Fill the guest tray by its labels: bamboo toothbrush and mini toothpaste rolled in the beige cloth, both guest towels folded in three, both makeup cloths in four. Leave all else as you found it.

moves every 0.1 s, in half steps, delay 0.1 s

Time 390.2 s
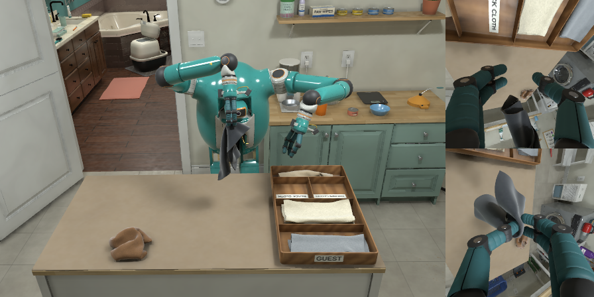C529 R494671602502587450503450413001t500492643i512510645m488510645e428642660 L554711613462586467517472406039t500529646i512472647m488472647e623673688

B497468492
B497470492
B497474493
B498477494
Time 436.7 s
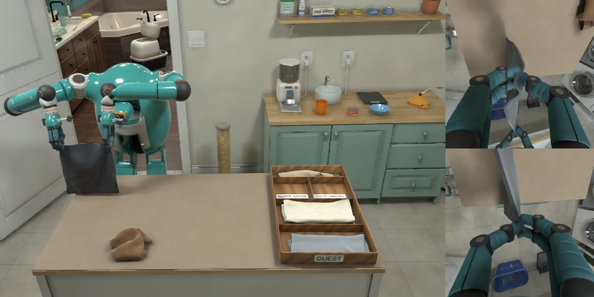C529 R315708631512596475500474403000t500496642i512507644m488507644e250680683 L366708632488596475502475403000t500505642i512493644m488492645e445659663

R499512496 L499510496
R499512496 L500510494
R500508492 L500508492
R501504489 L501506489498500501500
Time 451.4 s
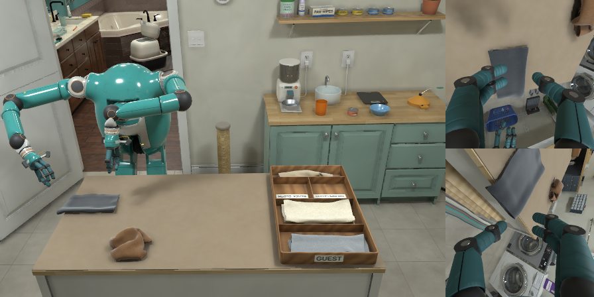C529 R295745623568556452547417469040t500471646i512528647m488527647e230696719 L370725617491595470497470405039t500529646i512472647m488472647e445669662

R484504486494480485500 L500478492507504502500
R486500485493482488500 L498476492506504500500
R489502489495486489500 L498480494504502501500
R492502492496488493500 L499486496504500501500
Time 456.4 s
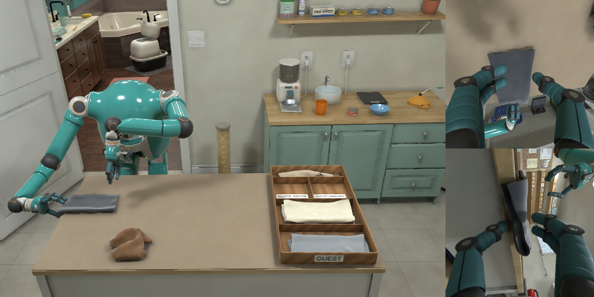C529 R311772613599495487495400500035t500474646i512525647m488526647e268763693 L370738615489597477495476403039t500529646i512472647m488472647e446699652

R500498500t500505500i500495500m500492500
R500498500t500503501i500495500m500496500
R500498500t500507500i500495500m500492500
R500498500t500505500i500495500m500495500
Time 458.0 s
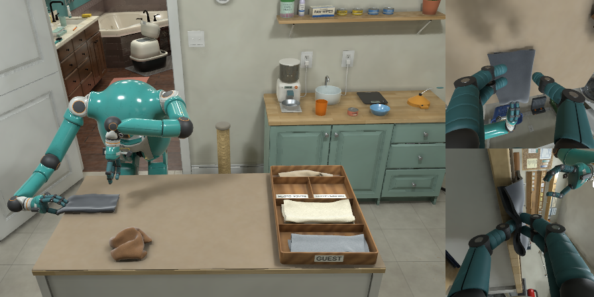C529 R311771613599495487495400500004t500486647i512507649m488507648e268763693 L370738615489597477495476403039t500529646i512472647m488472647e446699652

Rt500530484i500479488m500479489
R500500500t500529484i500478488m500478488
R502496499501500504500 L511496501499500498500
R502488499503500510500 L521490503
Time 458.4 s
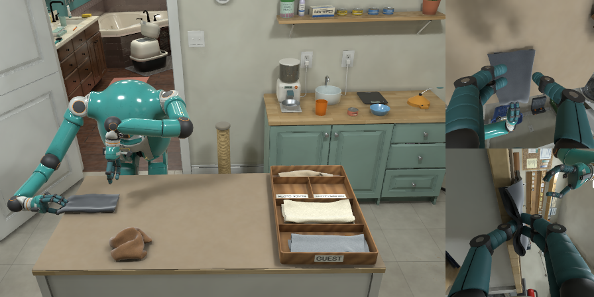C529 R311771613599496487496400500001t500489647i512507648m488507648e267763693 L371738615489597477495476403039t500529646i512472647m488472647e446698652

R502482499502500514500 L532486504499500498500
R504478499502500516500 L538484504499500496500
R504474501503500518500m500479489 L543482505499500496500
R504472501503500520500e470480504 L547480506499500496500
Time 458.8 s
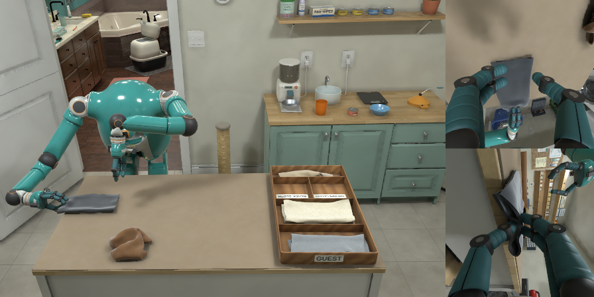C529 R312766613599508487508400499001t500489647i512507648m488507648e263761695 L379735616491597476495475403039t500529646i512472647m488472647e453696654

R506470500504500522500 L549482506
R508468500502500522500 L547484506499500498500
R508466500501498520500 L543484505
R510464499504498522500 L540484504
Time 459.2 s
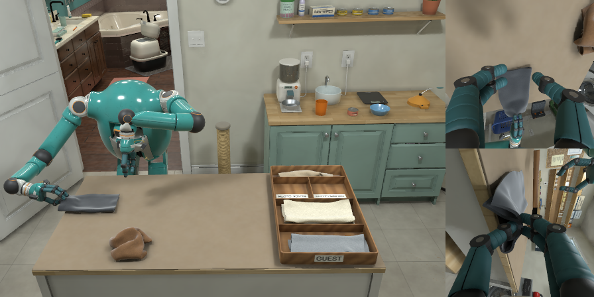C529 R313760613596523487523403497000t500489647i512507648m488507647e258757695 L388731617493597475494475403039t500529646i512472647m488472647e459695657

R516460500502498524500 L540486504
R523454500502498524500 L540486504
R527450499502498524500 L540486504
R531448498503498526500 L538488504
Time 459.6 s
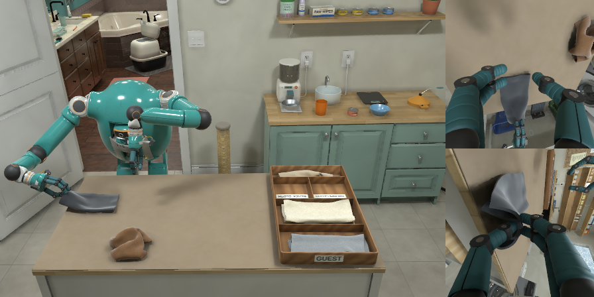C529 R318750613590543490542410495000t500489647i512507648m488507647e254748689 L398727618493597475494475403039t500529646i512472647m488472647e468693662

R535448499503498528500 L536488503
R537448500503498528500 L534488503
R537450500503498526500 L530490504
R537452500503498526500 L526492503
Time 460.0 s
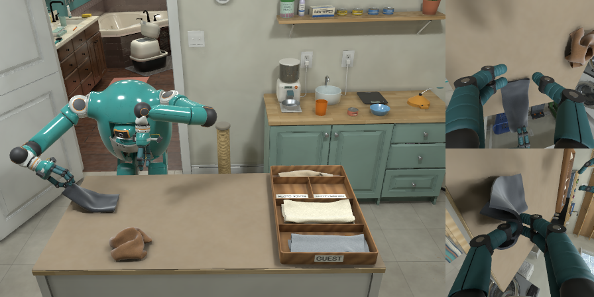C529 R325741613581559492558419494000t500489647i512506648m488506647e253739682 L405725619493597475494475403039t500529646i512472647m488472647e472692665

R539458500500498525500 L521492503
R539460500496500524500 L519492503
R541460499492500525500 L516494504
R546460500492498525500 L516496504501500502500
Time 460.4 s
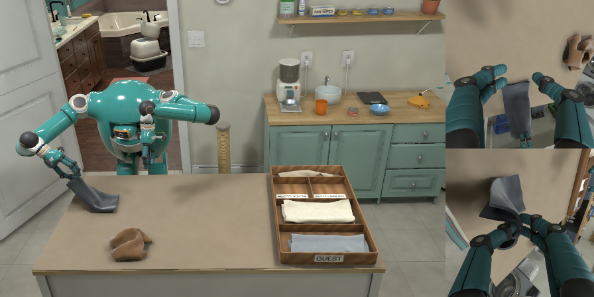C529 R333732613568573491573432495000t500489647i512506647m488506647e257729673 L410723619493597475494475403039t500529646i512472647m488472647e476691668

R548460500492498525500 L515496502
R548462502492500525500 L515496502501500502500
R546466502492500525500 L513496503501500502500
R544468501494500524500 L511496503501500504500
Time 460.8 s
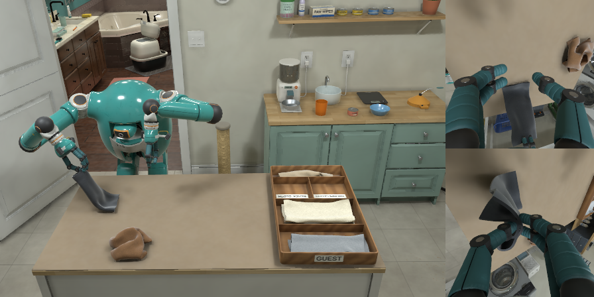C529 R344723613551585487586449500000t500489647i512506647m488506647e268715661 L413722620491597476495475403039t500529646i512472647m488472647e479691671

R539470500493500520500 L511496503
R537474500494500518500 L511496501501500502500
R529482500496500516500 L506498500
R521486501497498511500 L504498501501500502500
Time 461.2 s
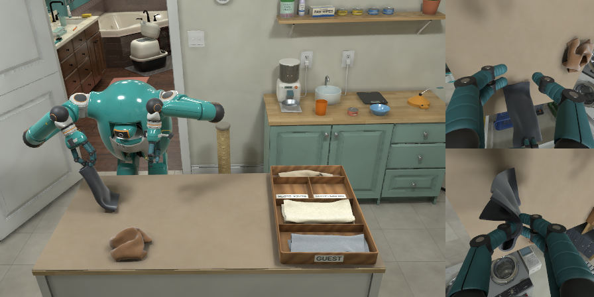C529 R351718613539590483592460501000t500489647i512506647m488506646e276708657 L415722620489597476495475403039t500529646i512472647m488472647e481691672

R511492501
R502496499499500502500
hold
R500500500
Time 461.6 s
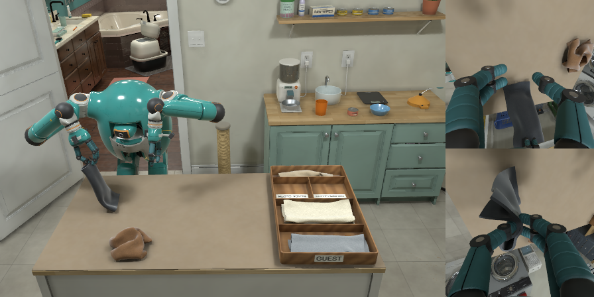C529 R353716613535592482593464502000t500489647i512506647m488506646e280705655 L416722621489596476495476403039t500529646i512472647m488472647e481691673

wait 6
R500498500 L500498500
R501484502e501488502 L501486502e498490501
R501464504e503470505 L501466502e497478503
R501448504498500499500e508458508 L501448502498500499500e492470502
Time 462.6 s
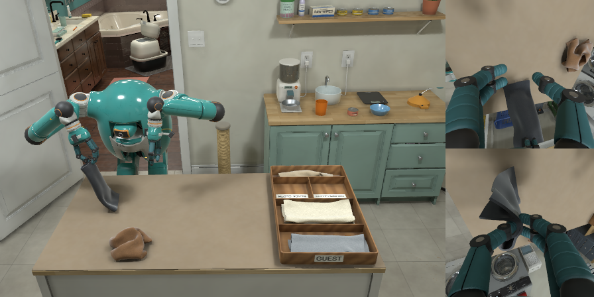C529 R353714613535592482593464502000t500489647i512506647m488506646e280704655 L416719621489596476495476403039t500529646i512472647m488472647e481690673

R501444502e509454512 L501444502498500499500e491464505
R500446500498500501500e508448514 L501446502498500501500e492456508
R500456500e507452517 L500456500e495456512
R501462502e507456519 L500462500e493458514
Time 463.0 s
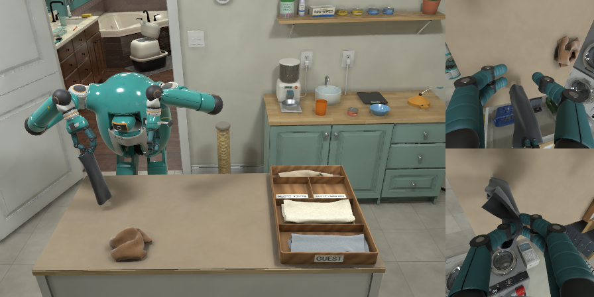C529 R353700614536591481593464503000t500489647i512506647m488506646e282691658 L416705621489596474495474404039t500529646i512472647m488472647e479679675

R500462500e508456521 L500464500e492458515
R499468498e510460522 L500470500e490462515
R499488496502500499500e511470526 L499486498502500499500e488470516
R501508496504500501500e510488520 L499506496504500499500e490486511
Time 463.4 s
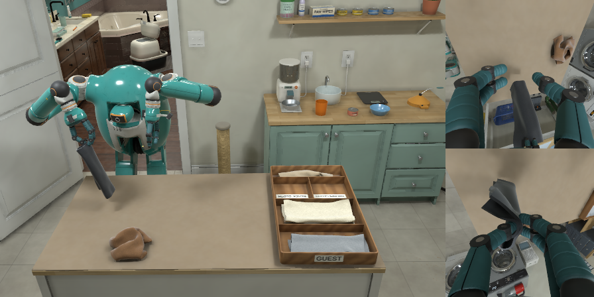C529 R353693613536591481593464503000t500489647i512506647m488506646e284682663 L416699621489596475495475403039t500529646i512472647m488472647e477671678

R499514496e506502509 L501512496
hold
L500494500
hold
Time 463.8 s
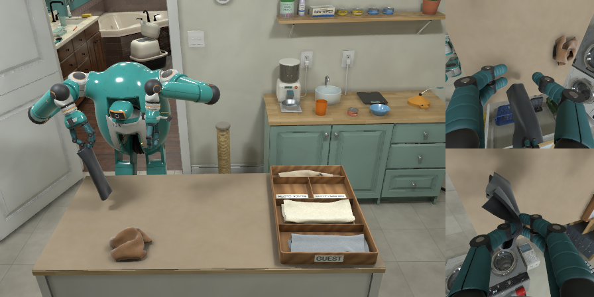C529 R353696613535592483593464502000t500489647i512506647m488506646e285683664 L416701620489597477495476403039t500529646i512472647m488472647e476671679

R501496502 L501496502500500500500
hold
hold
R500498500498496501500
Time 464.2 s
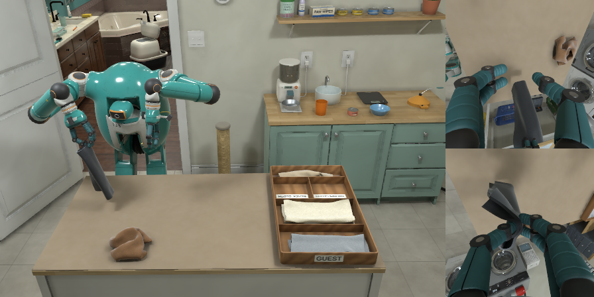C529 R353695613535592482593464502000t500489647i512506647m488506646e285682664 L416701621489597477495476403039t500529646i512472647m488472647e476671679

R499496502499492502500 L501496504
R499496502497490505500 L503496505
R500496500496488507500 L505498503
R500496500496484507500e500482500 L505498503
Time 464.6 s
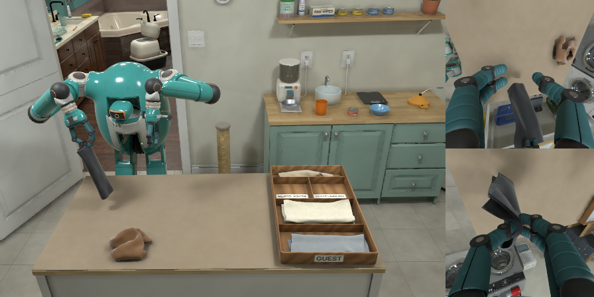C529 R353695613534593483594468510000t500489647i512506647m488506646e286681664 L416700621489597477495476403039t500529646i512472647m488472647e477670679

R501496502496482507500e494474502 L505496505
R498496501496482507500 L505496505
R500496500496482509500 L505498505
R501496502494480510500 L508496506
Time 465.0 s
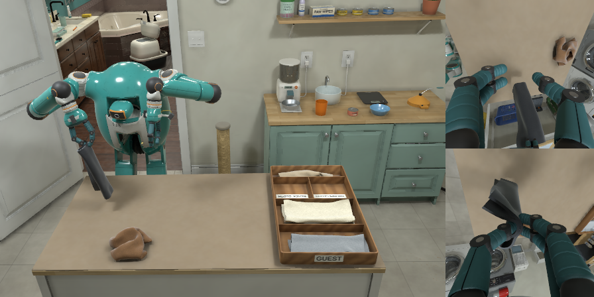C529 R353694613531594485594473522000t500489647i512506647m488505646e285677664 L417700622489597477495476403039t500529646i512472647m488472647e478670680

R501494502492478510500 L508496506499500498500
R498494501492478510500 L506496507
R498494501494476510500e502476499 L506496507
R498496501495476512500e496468501 L508496506
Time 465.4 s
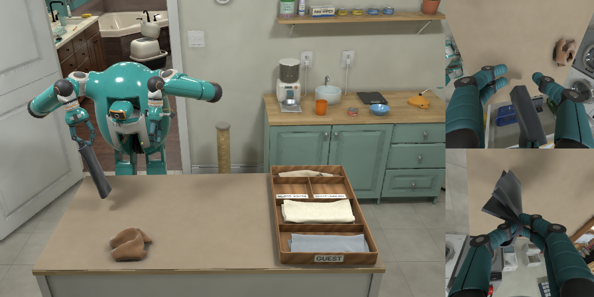C529 R353694613526595485590482541000t500489647i512506647m488505646e287674664 L419699624490597476495476403039t500529646i512472647m488472647e479669681

R501494502493476512500 L508496508
R501494502493474512500 L508496508
R501494502492472510500 L510496506
R498496501493472512500 L510498506499500498500
